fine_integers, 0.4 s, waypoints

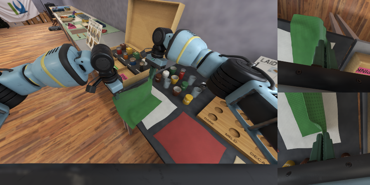R 625 -74 967, -13 16 -98, 78 63 0, 2. L 477 111 956, 2 -4 -100, 78 63 0, 2. Base. Head 0 49. Camera 188 0 1319, 66 0 -75, 0 -100 0
62530,-7365,96663,-12661,-26633,-1303,189,47733,11104,95626,13387,27998,-367,191,0,0,0,15,8507

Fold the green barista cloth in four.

64573,-5791,94049,-12668,-26668,-1304,7,49694,12638,93023,13387,27984,-352,101,0,0,-3,18,8505
